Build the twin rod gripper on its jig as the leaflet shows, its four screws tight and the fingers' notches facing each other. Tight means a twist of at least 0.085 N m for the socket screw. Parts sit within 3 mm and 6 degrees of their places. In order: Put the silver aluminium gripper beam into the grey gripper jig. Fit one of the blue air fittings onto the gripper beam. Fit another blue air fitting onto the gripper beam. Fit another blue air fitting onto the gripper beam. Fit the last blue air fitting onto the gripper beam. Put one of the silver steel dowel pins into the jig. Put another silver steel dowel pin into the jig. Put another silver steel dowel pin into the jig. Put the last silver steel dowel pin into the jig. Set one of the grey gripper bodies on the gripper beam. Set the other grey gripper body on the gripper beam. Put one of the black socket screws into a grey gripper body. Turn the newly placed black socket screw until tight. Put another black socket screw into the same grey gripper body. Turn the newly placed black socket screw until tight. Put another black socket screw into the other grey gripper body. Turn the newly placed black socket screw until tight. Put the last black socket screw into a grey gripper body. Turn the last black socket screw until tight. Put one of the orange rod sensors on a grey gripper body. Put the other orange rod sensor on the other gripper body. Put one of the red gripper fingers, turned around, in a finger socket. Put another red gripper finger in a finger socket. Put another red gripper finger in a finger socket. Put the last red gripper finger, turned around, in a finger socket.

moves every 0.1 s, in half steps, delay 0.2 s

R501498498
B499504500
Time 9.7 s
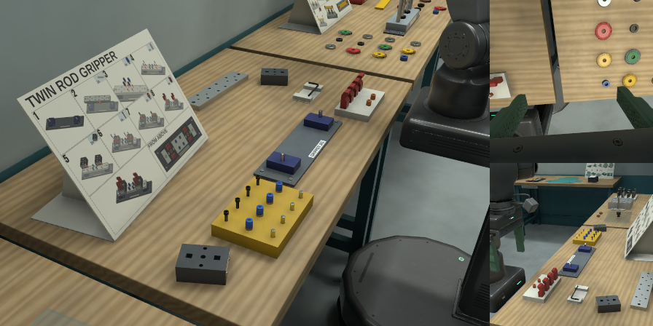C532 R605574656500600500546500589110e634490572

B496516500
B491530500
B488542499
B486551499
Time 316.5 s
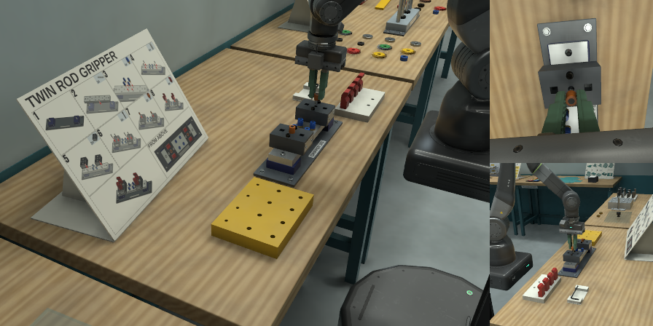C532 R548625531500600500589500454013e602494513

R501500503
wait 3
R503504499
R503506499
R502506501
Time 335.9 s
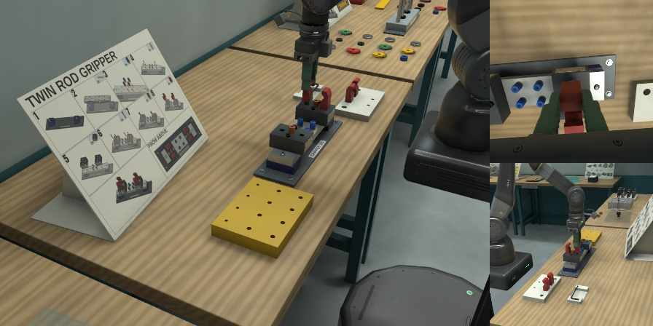C532 R543620534500600500545500589025e602494514

R500504500
hold
hold
R502500501
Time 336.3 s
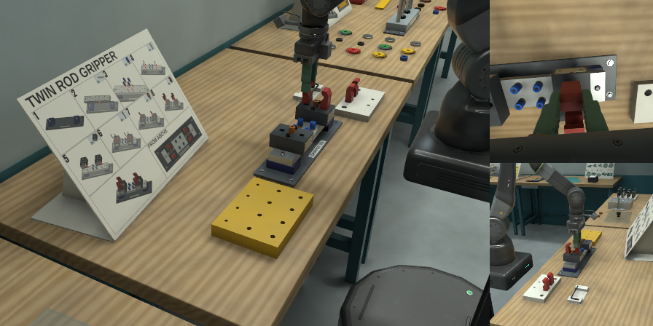C532 R543621534500600500545500589025e601494514

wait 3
R500504500
R500512500
R502514501
R502514501
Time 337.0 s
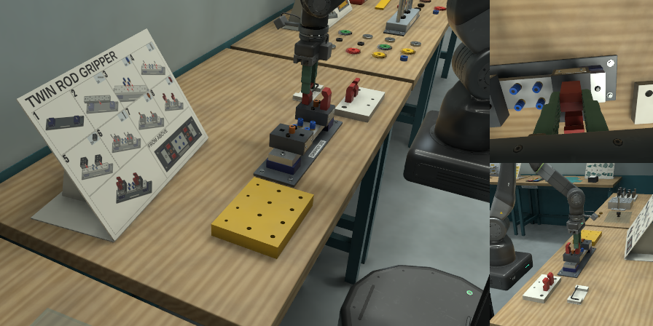C532 R543622534500600500545500589025e601494514

R500520500
R500524500
hold
R500526500
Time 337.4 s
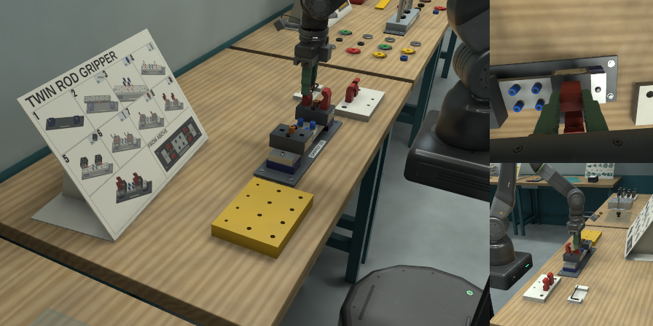C532 R543623534500600500545500589025e599494514

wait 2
R500514500
R502506501
R502500501
R500496500
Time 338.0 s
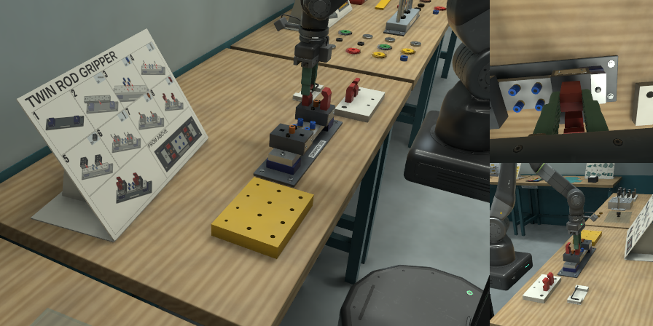C532 R543623534500600500545500589025e600495514

R500494500
hold
hold
R502494501500502500510
R502494501500502500509
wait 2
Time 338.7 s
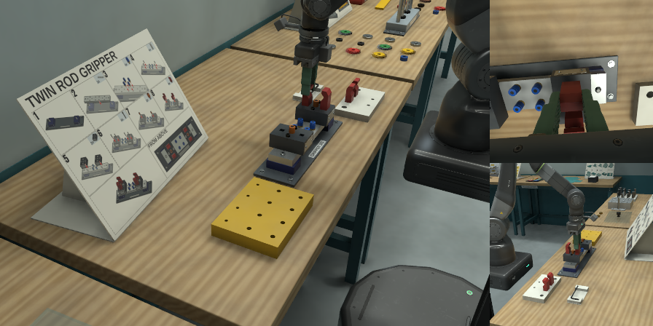C532 R543623534500600500546500589025e600494514

hold
hold
R502492501
R502472501
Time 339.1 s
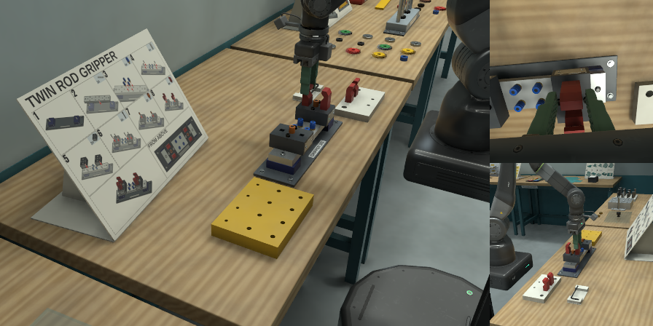C532 R543622534499600500546500589034e601494514

R509462505
R517466517
R536482538
R559500563
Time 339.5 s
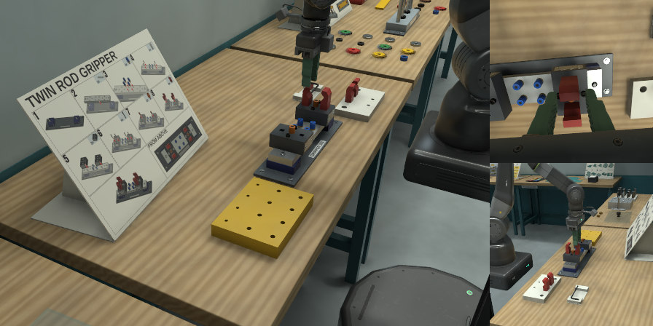C532 R544616536499600500546500589034e607492514

R574514579
R579524584
R579532584501498498500
R577538584
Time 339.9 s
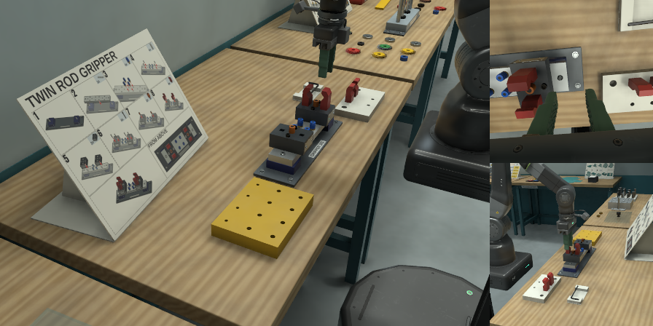C532 R559618551499600499546501589034e612491519

R572542578
R563548568
R546550550
R525548526
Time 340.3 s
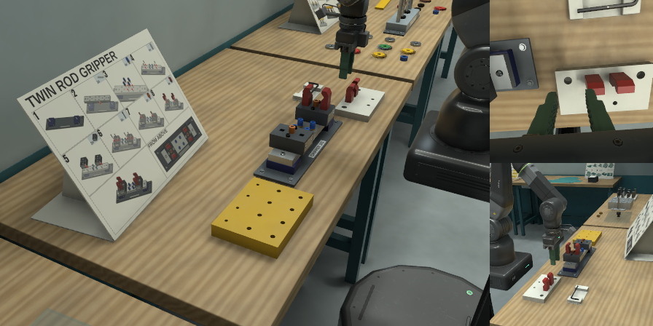C532 R575627568500600499545501589034e609493529

R510542508
R504536501
R500524500
R500510500
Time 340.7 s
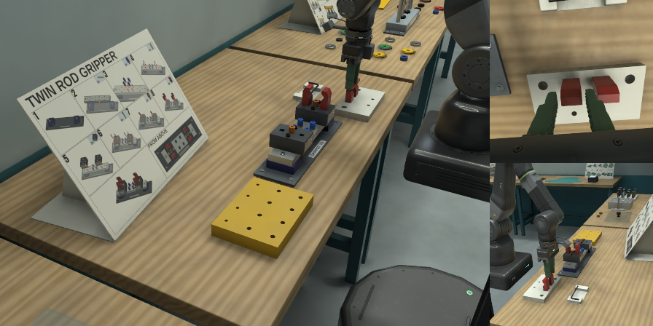C532 R578636572500600499545500589034e604496535

hold
hold
hold
R501498498500500500466
hold
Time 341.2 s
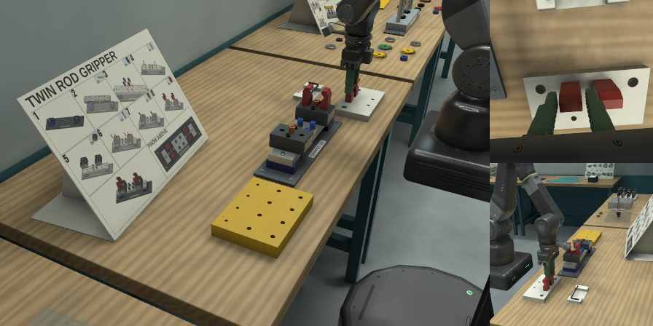C532 R578638572500600500545500589034e601497537

hold
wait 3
R500490500
R500470500
R497446490
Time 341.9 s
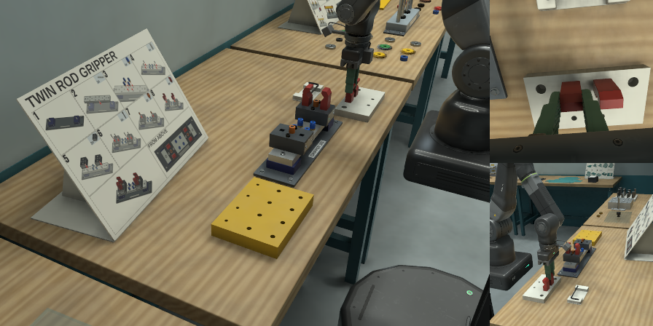C532 R578638572500600500545500589025e601497536

R487424476
R471414456
R455418436
R445430421
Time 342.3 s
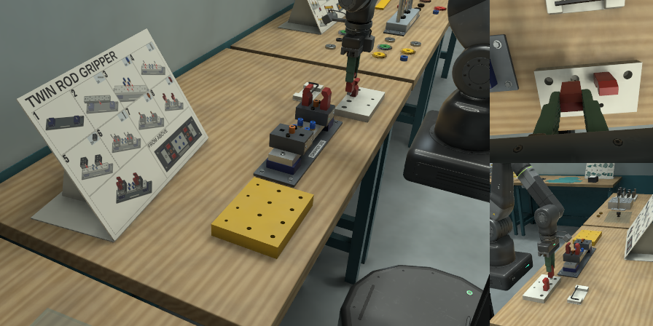C532 R575624569500600500545500589025e614491525

R439442413
R435452407
R432460404
R432468402
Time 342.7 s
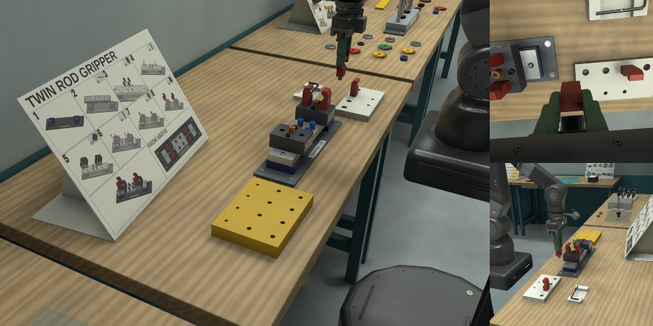C532 R563610551500600501545499589025e622489515

R430476402
R429484401
R427492399
R429504399
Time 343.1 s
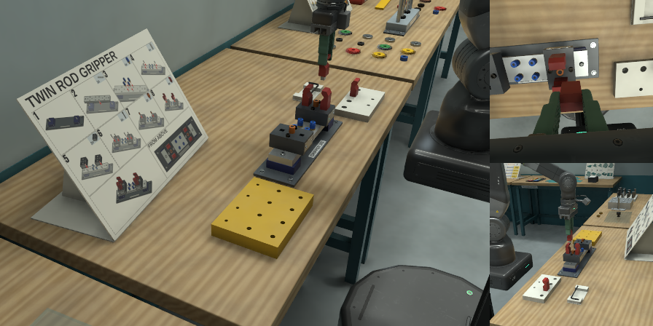C532 R547603530501600501545499589025e618489511

R430518402
R436536410
R447560427
R465566450
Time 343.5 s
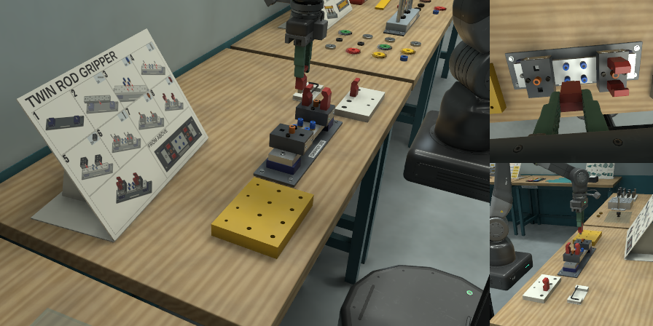C532 R532605508501600500545499589025e605493505

R483558477
R496538494
R502516501
hold
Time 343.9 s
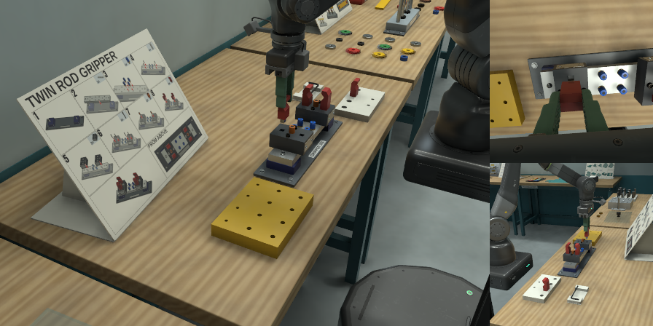C532 R525617499501600500545500589025e594498500

hold
hold
R503500503
hold
hold
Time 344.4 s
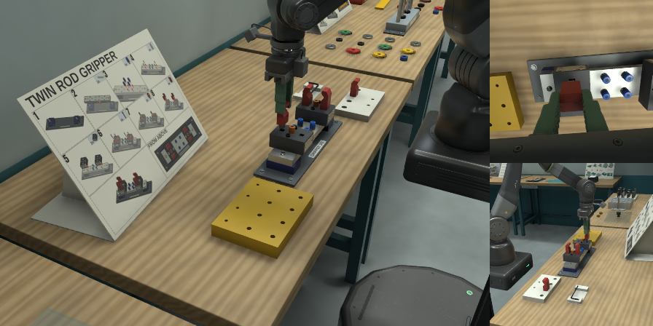C532 R525619499500600500545500589025e594498500

hold
R502502501
R502506501
R502506501
R502506501
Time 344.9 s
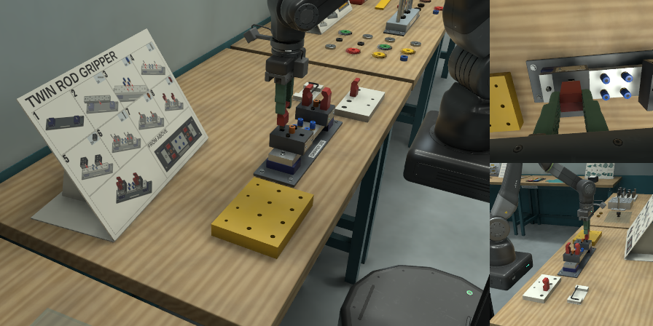C532 R525619499500600500545500589025e593498500

R502506501
R501504503
R503504503
R504504501
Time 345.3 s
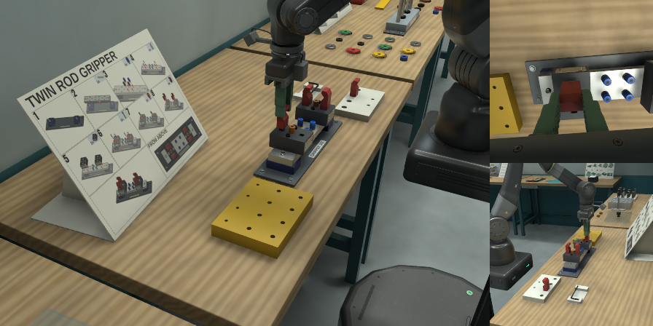C532 R525621499500600500545500589025e592498500

hold
hold
R502504501
R502510501
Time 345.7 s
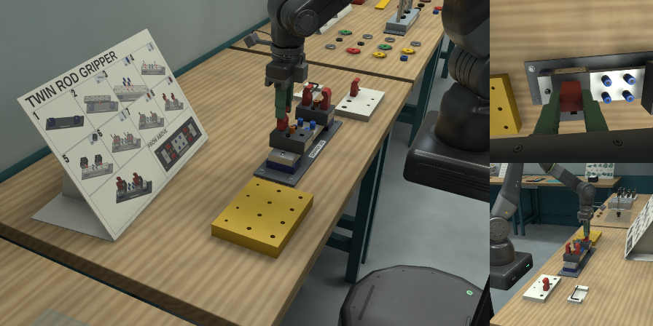C532 R525622499500600500545500589025e592499500

R502514501
R502516501
R502522501
R502524501500502500500
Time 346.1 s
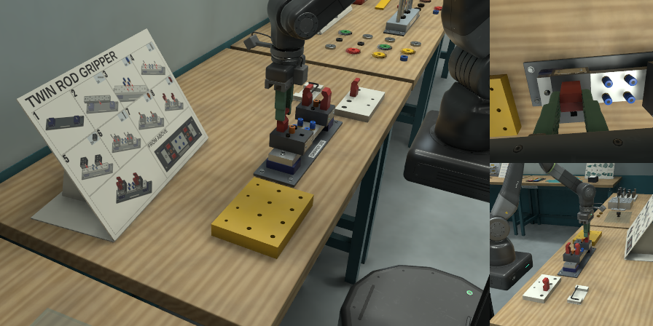C532 R525623499500600500545500589025e590499500

R502526501
hold
hold
R502516501
R504506501
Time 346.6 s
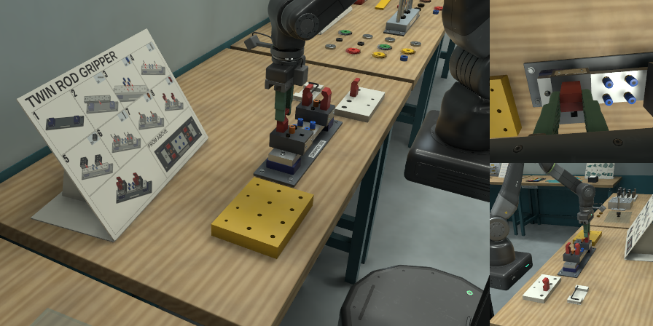C532 R525623499499600500546500589025e590499499

R504500501
R502496501
hold
hold
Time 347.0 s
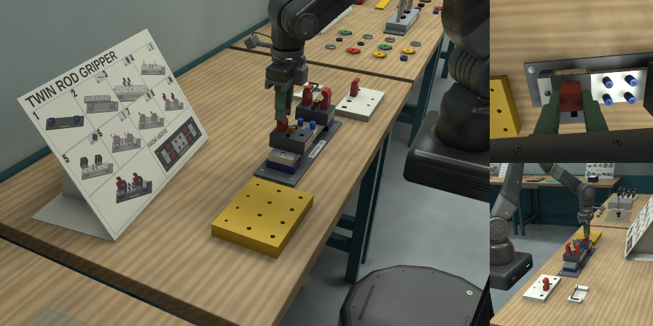C532 R525623499500600500546500589025e591499500

R502496501500500500510
R502496501500500500509
hold
R504496501
R504488501
R501470503
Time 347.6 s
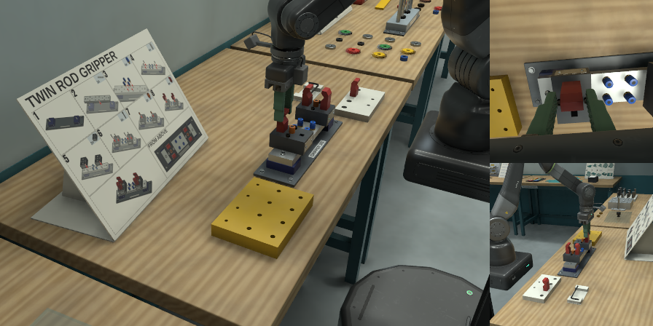C532 R525623499500600500546500589035e591499500

R509456511
R522452529
R540458556
R558474584
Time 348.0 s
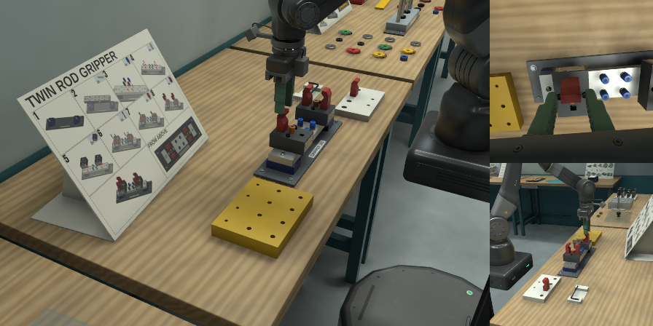C532 R526616501500600500546500589034e598496502

R571488599
R572498603
R572506603
R572510603
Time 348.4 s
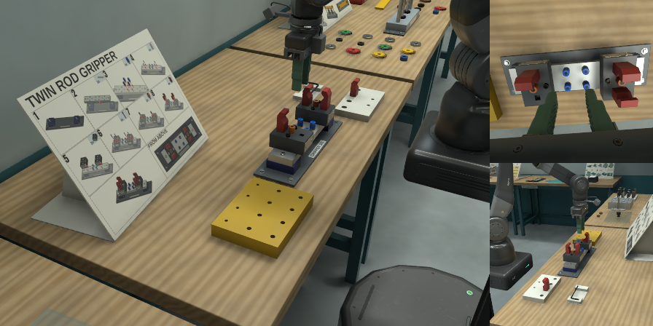C532 R539611519499600499546501589034e610491510

R572514603
R572518603
R572522603
R570526603
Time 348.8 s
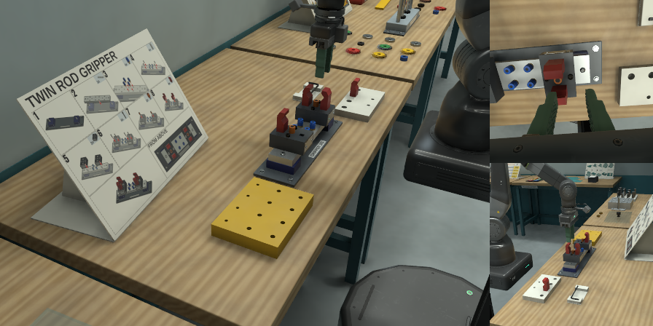C532 R555613542499600499546501589034e616490516

R570530603
R569534600
R566542595
R562550589
